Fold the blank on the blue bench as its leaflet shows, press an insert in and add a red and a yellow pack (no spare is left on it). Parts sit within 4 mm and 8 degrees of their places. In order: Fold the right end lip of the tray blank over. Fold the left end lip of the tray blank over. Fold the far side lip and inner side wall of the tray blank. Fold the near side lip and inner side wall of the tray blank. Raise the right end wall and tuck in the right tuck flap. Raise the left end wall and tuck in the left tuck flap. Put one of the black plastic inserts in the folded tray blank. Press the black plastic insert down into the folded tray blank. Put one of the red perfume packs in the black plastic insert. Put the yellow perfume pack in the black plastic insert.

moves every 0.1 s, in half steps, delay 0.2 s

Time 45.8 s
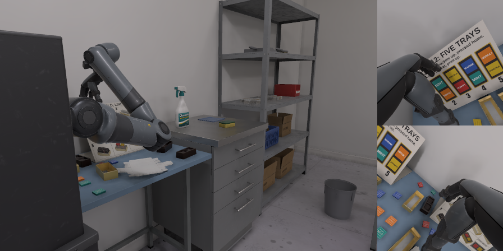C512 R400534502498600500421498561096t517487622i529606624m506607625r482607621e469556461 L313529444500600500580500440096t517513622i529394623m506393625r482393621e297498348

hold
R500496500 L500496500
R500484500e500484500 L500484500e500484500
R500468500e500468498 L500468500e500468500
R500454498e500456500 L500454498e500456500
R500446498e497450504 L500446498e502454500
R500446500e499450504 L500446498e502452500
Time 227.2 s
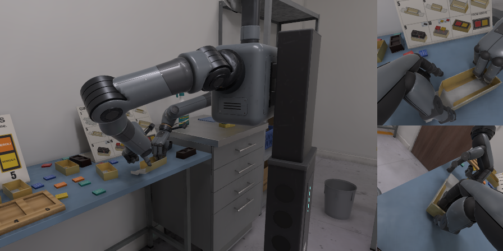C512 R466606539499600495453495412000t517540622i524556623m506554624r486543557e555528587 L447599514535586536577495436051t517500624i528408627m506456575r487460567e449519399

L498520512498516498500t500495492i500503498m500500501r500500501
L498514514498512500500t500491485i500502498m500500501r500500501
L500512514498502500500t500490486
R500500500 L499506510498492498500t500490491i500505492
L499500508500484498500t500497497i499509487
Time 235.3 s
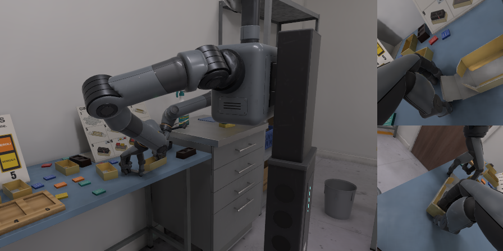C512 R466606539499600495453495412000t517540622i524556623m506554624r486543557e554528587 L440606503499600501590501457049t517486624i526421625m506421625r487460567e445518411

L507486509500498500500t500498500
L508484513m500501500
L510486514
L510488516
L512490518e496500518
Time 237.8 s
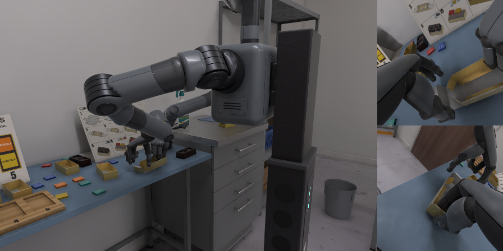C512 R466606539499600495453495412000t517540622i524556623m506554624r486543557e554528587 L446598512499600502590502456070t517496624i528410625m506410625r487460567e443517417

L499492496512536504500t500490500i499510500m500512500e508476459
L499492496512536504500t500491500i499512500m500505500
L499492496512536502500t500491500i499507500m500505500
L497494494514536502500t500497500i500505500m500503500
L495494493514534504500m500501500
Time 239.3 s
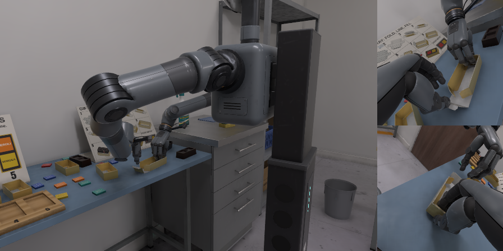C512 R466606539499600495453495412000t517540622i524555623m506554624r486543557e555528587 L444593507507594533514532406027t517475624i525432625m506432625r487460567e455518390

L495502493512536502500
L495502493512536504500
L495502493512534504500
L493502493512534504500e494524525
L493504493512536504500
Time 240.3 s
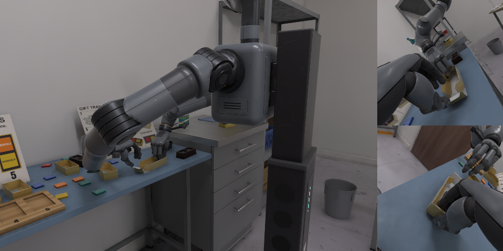C512 R466606539499600495453495412000t517540622i524555623m506554624r486543557e554528587 L441594502527586543454551427027t517475624i525432625m506432625r487460567e455532398

hold
hold
L502514500500498500500
L504528503500496500500
L507536507495498503500
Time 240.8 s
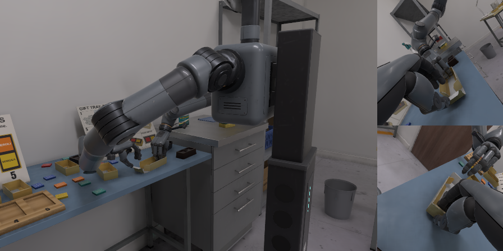C512 R466606539499600495453495412000t517540622i524556623m506554624r486543557e554528587 L441595502529586543449552431027t517475624i525432625m506432625r487460567e454533401

L508534513489500509500
L510528517489500509500
L512518518491498507500
L514510518493500505500
L512504518t500496500i500503500m500503500
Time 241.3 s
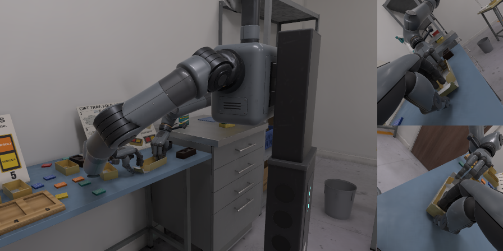C512 R466606539499600495453495412000t517540622i524555623m506554624r486543557e554528587 L442603504525589538448546428027t517475624i525432625m506432625r487460567e454535404

L509504511500502500500t500496499i500502499m500502499r500500499
L505504507502502500500t501492498i500504499m500504499r500500497
L503504505493504507500t501489497i500505499m500505498
L503504505480504513500t501490497i500505499m500505498r500500497
L501502504478504515500t500495499i500503500m500502500r500500497
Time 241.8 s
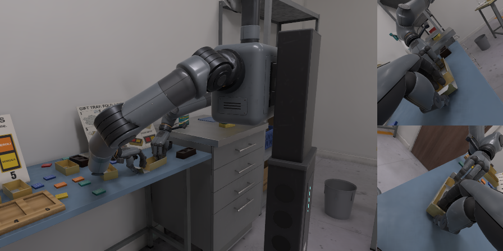C512 R466606539499600495453495412000t517540622i524555623m506554624r486543557e554528587 L445605508523590536447543427019t517470623i525434624m506434624r487460566e454536406

L502502502482502514500t500502501i500500501m500499501r500500497
L500502500482502514500t500504502r500500497
Rt500510497m500498499 L502502500482502512500t500502501m500499501r500500497
L502500502480498511500t500499500i500502499m500500501r500499498
L504500503480492511500t500499500
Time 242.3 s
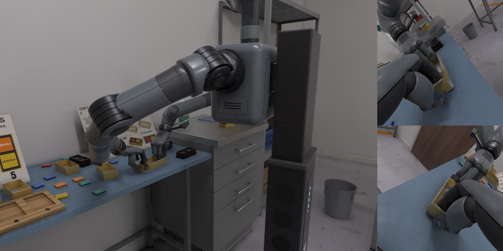C512 R466606539499600495453495412000t517540622i524556623m506554624r486543557e554528587 L445606508512597519440523423009t517464622i525438624m506439623r487460561e449529409

L502500502480488511500t500496499i500503499m500501500r500499499
L502500502480490511500r500499498
L502500502487494508500t500496499i500502500m500501500
Lt500496499i500502500m500501500r500499498
L500502502t500495499i500502500m500501500
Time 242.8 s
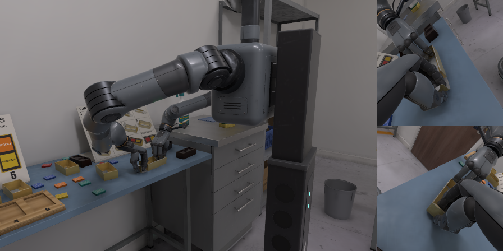C512 R466606539499600495452495412000t517540623i524556623m506554624r486543557e554528587 L445606507501600502444502417004t518462622i525441623m506442623r487458558e445521413

Lm500501500
Lt501496499i500502500m500502500
Lt501496499i500502500
Lt501495499m500503499
Li500502500
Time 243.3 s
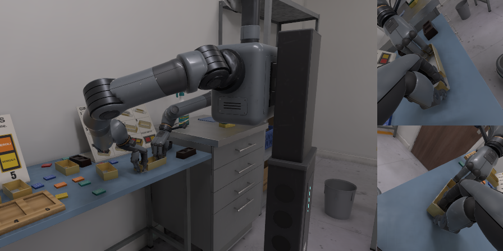C512 R466606539499600495452495412000t517540623i524556623m506554624r486543557e555528587 L445606508500600500445500416000t517459621i524444623m506443623r486457556e444520414

Lt500494498i500502499m500503499
hold
Rt501514495i499491496m500496499 L500500500t500495498
Rt502521491i499487494m500492497 L498500498t500499499i500501500m500501499
R500500500500498500500t502522491 L499500496t501500500i500500501m500500499
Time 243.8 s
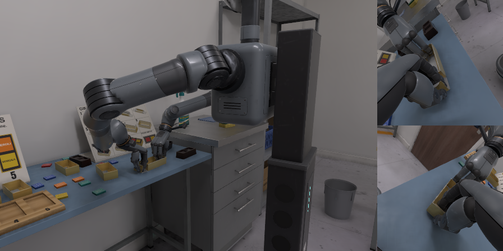C512 R466606539499600495452495412000t517540623i524556623m506554624r486543557e555528587 L445606508500600500445500416000t517458622i524445623m506444623r486457556e444520414

R500500500500494500500t502523490i499486494m500492496 L499500496m500500499
R500500500500490500500 Lt500499500m500501500
R500500500500488500500
R500500500500488500500
Li500500499
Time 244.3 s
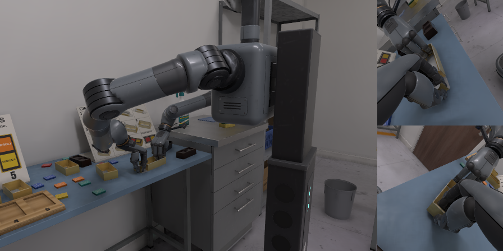C512 R466606539499600495456495410000t517541623i524556623m506553624r486543557e554528587 L445606507500600500445500416000t518460622i524445624m506444623r486457556e444520414

hold
Lt500498500
Li500501500
hold
Lt500498499i500501500
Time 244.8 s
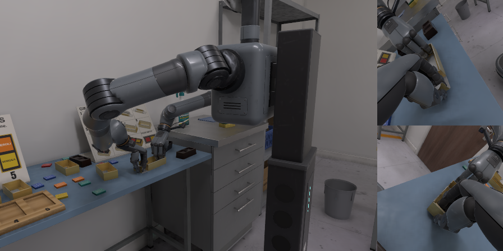C512 R466606539499600495460495408000t517541623i524556623m506552624r486543557e553529586 L445606507500600500445500416000t517460622i524445623m506444623r486457556e444520414

hold
Li500500499m500500499
R500500498500500500500 L498500498t500502499i500496500m500497499
R500500498500504500500 L497500495m500496499
R502500498500506500500 L497500495t500503499m500496500
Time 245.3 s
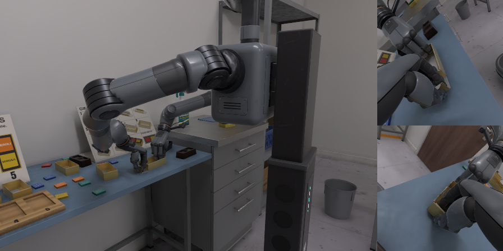C512 R466606539499600495460495408000t517541623i524556623m506552624r486543557e553529586 L445606507500600500445500416000t517459622i524445623m506444623r486457556e444520414

R502500500500506500500 L497498495t500502500m500497501
R500500500500504500500 Lt500501501
hold
hold
hold
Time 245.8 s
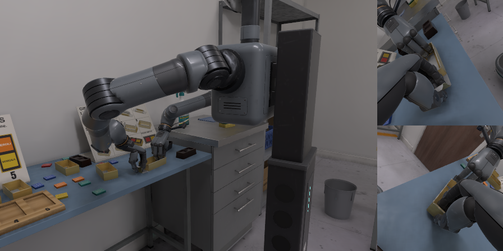C512 R466606539499600495456495410000t517541623i524556623m506553624r486543557e554529587 L444606506500600500445500416006t517462621i525441624m506439623r486457556e445519413

Rt502521491i499485493 Lm500500501
L495498505500506500500m500501501
L492498511500510500500t500502501i500500501m500500501r500502510
L496500514t500500502i500502501m500504501
L505502511i500503501
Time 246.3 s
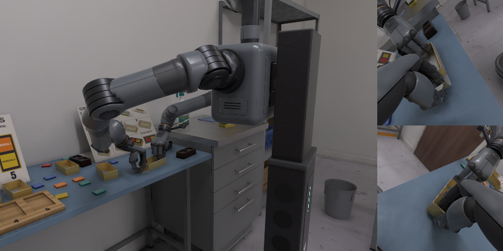C512 R466606539499600495456495410000t517541623i524556623m506553624r486543557e554529587 L443606506500600500444500417006t517462622i525441624m506440624r486457556e445520413

L505502507t500497500i500505500m500504500
Lt500495500i499506500m500504500
R500500500 Lt500498499i500501499m500499500
Lt500494498i500502499m500501499r500500499
Lt501490496i500503498m500504497r500500497
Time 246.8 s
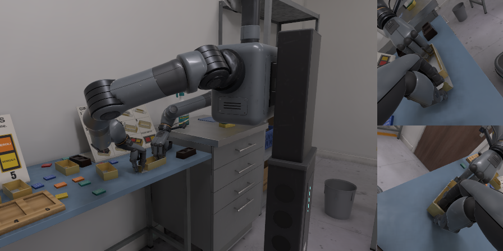C512 R466606539499600495456495410000t517541623i524556623m506552624r486543557e554529587 L443606508500600500442500419000t517461624i524445625m506446624r487459566e444520416

Rm500494497 Lt501489496i500504498
Lm500505498r500500497
Lr500500497
hold
Lr500500497
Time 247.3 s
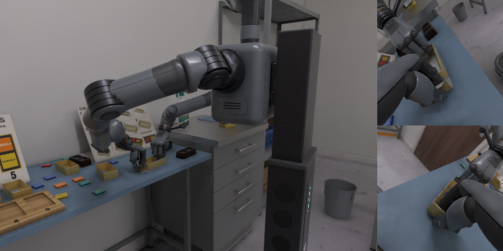C512 R466606539499600495456495410000t517541623i524556623m506552624r486543557e554529587 L443606508500600500441500419000t517459623i524447624m506446624r487459563e444520416

hold
L500500500r500499497
L502496500498502500500
L504492501496506501500
L506490503494504503500t501494498i500502499m500503498r500499498
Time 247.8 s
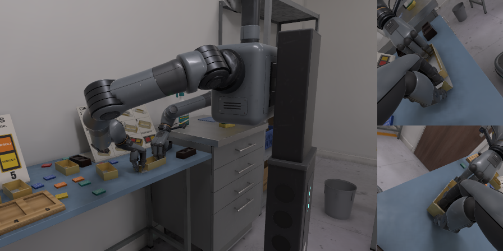C512 R466606539499600495456495410000t517541623i524556623m506552624r486543557e554529587 L443606508500600500441500419000t517459623i524446624m506446624r487459559e444520416

L505490505493500505500
L506490503493498505500r500499499
L506488503495496503500i500502500
L508488503
Rt503521491i499484492 L505488505
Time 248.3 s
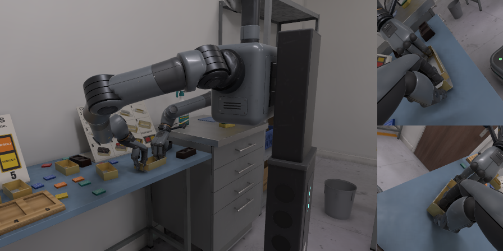C512 R466606539499600495456495410000t516541623i524555623m506553624r486543557e554529587 L445603509496600495440493420000t517459623i524446624m506446623r486457556e443517418

L505490505500498500500
L507490505
L507492505500498500500
L507492507500496500500
L509492507
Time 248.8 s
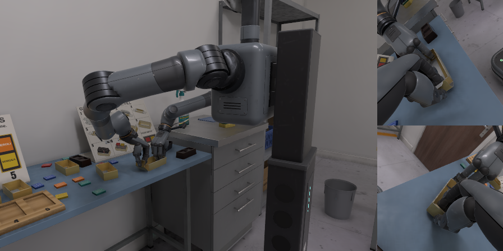C512 R466606539499600495456495410000t517541623i524555623m506553624r486543557e554529587 L446601510496600494442493419000t517459623i524446624m506446624r486457556e442515418

L509492507500498500500
L509494509500498500500
L511496510500498500500
L509496509500498500500
L507498509500498500500
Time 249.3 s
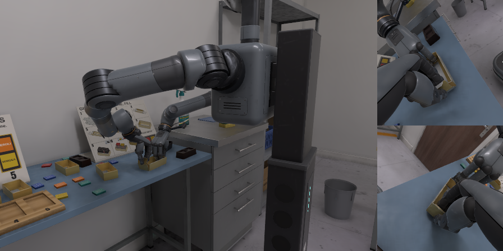C512 R466606539499600495456495410000t517541623i524555623m506553624r486543557e554529587 L449599512496600494444493418000t517459623i524446624m506446624r486457556e442514419

L505498505500498500500
L504500503t502493497m500504498
Lt502491497m500505498
Lt502490497i500502499
Lt501492497m500504498
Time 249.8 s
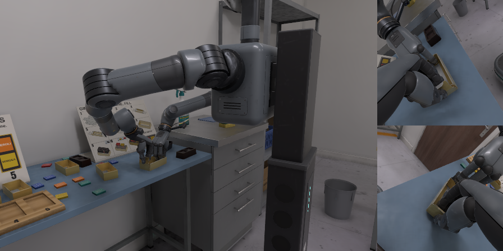C512 R466606539499600495456495410000t517540623i524555623m506553624r486543557e554529587 L450598513496600494445493417000t517460623i524447624m506447623r486457556e442513420

L502500502509502495500t500497499i500501500m500501499
L501500504516506490500t500501500i500500501m500499500
L501502504520506487500i500498500
L500502502522506487500t500502500i500499500m500498500
L498504500526504485500t500502500i500498500m500497500
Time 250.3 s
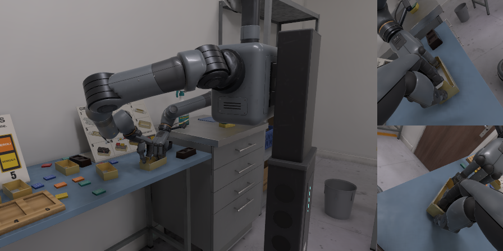C512 R466606539499600495456495410000t517541623i524555623m506553624r486543557e554529587 L451598514501600501443501418000t517461623i524446625m506446623r486457556e443516418

L498506498529502482500t500500499i500499500m500499500
L497508495531500480500t500506500i501493500m500494501r500501502
L499506496531498480500t500503500i500497500m500498501r500501505
L498502498531496480500t500509500i501492500m500492500r500501505
L498498500529498480500t500505500i500497500m500497500r500501505
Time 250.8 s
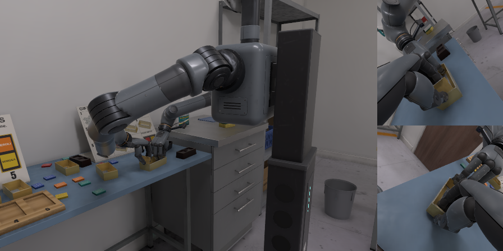C512 R466606539499600495456495410000t517541623i524555623m506553624r486543557e554529587 L451599515517595526443531423008t517466623i525442624m506442624r487458558e448528410

L498496500529498480500t500510500i501492500m500492500r500501505
L498494500531498478500t500502500i500497500m500497500r500501504
L498494500531498478500t500506500i501492500m500492500
L498494498529498480500t500505500i501493500m500493500r500500502
L497494495529498480500r500500501
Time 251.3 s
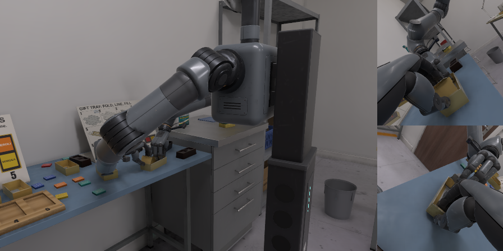C512 R466606539499600495456495410000t516541623i524554623m506553625r486543557e554529587 L451597516534579551454561435025t517476623i525434624m506434624r487460565e456541407

L495496493531498480500t499503500
L497498494527500483500t500501500
L497500495520500489500
Lt500499500
L500502500503500496500
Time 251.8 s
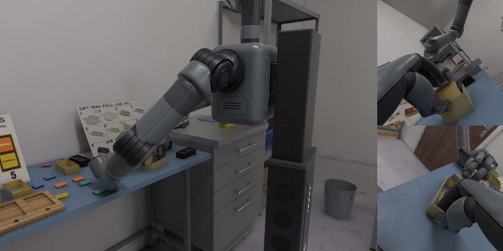C512 R466606539499600495456495410000t516541623i524554623m506553625r486543557e554529587 L450595515545557569467582454037t517481623i526427624m506427624r487460567e463550410

Ri499486493m500491496
hold
L499508496t500499500
L503506494496492497500
L507504491496484497500
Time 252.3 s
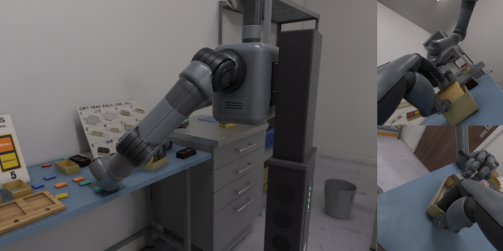C512 R466606539498600495456494410000t516541623i524554622m506554625r486543557e554529587 L450594515546554571468584457037t517480623i526427624m506427624r487460567e464552412

L511496491498486500500
L513490496
L510494499
hold
hold
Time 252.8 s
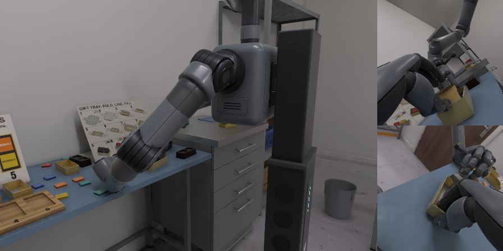C512 R466606539499600495456495410000t516541623i524554622m506554625r486543557e554529587 L452594514540555574473584452036t517480623i526427624m506427624r487460567e467552405

hold
L500492498498500502500
L502486500495500503500t500498500i500502500m500502500
L503490505495500503500t500497500i500501500m500501500
L505500507497500504500t500493499i500502500m500503500r500500498
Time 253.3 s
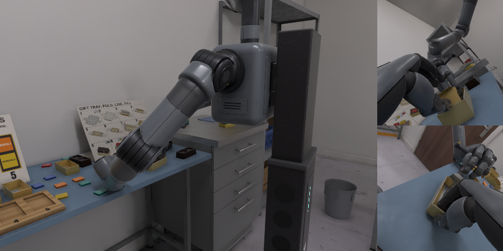C512 R466606539499600495456495410000t516541623i524554622m506554625r486543557e554529587 L452593514539556573472583451036t517480623i526427624m506427624r487460567e467552404

L505508507497500504500t500497500i500503500r500501500
L503510506t500497500i500501500r500501500
L501508504498500502500t500501500r500500501
Lt500499500i500501500m500501500
Lt500494499i500503500m500503500r500499498
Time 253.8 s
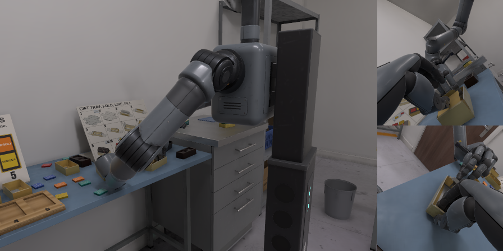C512 R466606539499600495456495410000t516541623i524554622m506554625r486543557e554529587 L453593515538559572470581449028t517475623i526430624m506430624r487460566e466551404

Lt500501500i500499500m500500501r500499500
Lt500496500i500502500m500502500r500500499
Lt501493498i500504499m500504498r500500497
Lt500503501i500500501m500499500r500500501
Li500498501r500500502
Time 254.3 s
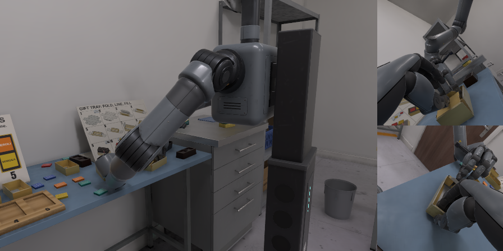C512 R466606539499600495456495410000t516541623i524554622m506554625r486543557e554529587 L453594516537559571470580449023t517472623i525431624m506432624r487459565e466551404

hold
hold
Rm500490495
L500498498498500500500t500504500i500498500m500497500
L497494494492500503500t500506500i500496500m500496500
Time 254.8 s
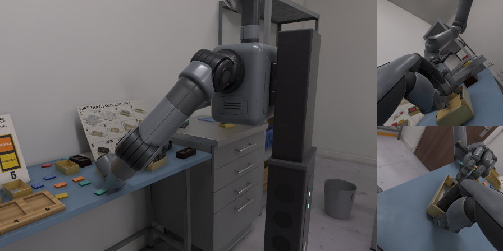C512 R466606539499600495456495410000t516541623i524554622m506554625r486543557e554529587 L453594515538559571470580449027t517475624i526431625m506431625r487459567e466551404

L491492489485500508500t500505500
L488500484478500511500t500502500
L490510483476500511500
L492518485478500511500
L495524489483500508500
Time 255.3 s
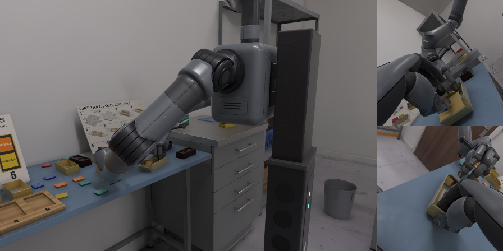C512 R466606539499600495456495410000t516541623i524554622m506553625r486543557e554529587 L452594512534570563465571439036t517480624i526427625m506427625r487459567e464546401

L499522496489500507500
L502518502491500505500
L505510509
L507502511500500500500
L505496509508500497500
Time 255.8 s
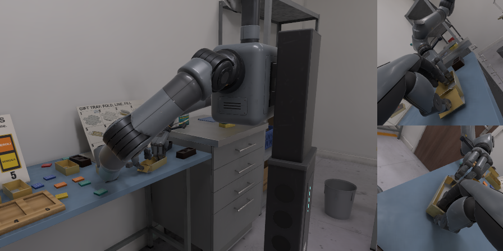C512 R466606539499600495456495410000t516541623i524554622m506553625r486543557e554529587 L451599511529579554461561431036t517480624i526427625m506427625r487459567e461542400

L503492506515500492500
L503490505519500491500
L503490505519500491500
L503490505517500490500
L501492504515500492500
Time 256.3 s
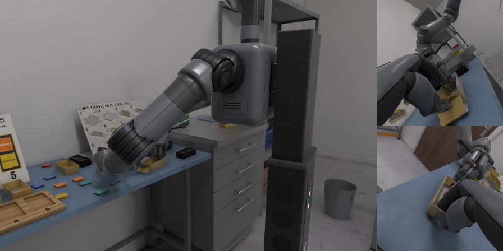C512 R466606539499600495456495410000t516541623i524554622m506553625r486543557e554529587 L452598513533571562464570438036t517480624i526427625m506427625r487459567e463546401

L501492504511500495500
L500494502506500497500
hold
Rt504521491
hold
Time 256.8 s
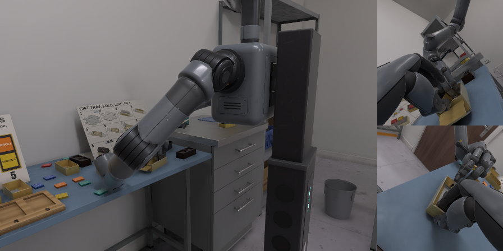C512 R466606539499600495456495410000t516541623i524554622m506553625r486543557e554529587 L453595514537563569468578446036t517480624i526427625m506427625r487459567e465550403

hold
L495502491491500505500
L490504483483500508500
L487506478483500508500
L487510476487500506500
L489512478491502505500
